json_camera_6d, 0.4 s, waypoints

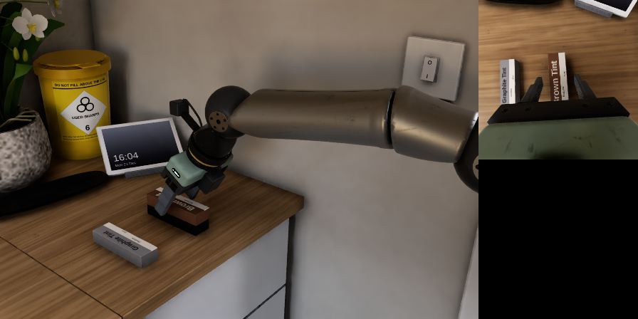R -108 69 948, -43 62 66, 62 -32 71, 63. Camera 498, 1 -91 -41
{"arm": {"position": [-0.108, 0.069, 0.948], "rotation": [-0.653, -0.715, 0.250, 0.624, -0.320, 0.713], "gripper": 0.063}}

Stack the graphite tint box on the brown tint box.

{"arm": {"position": [-0.112, 0.046, 0.926], "rotation": [-0.649, -0.716, 0.258, 0.630, -0.316, 0.709], "gripper": 0.068}}
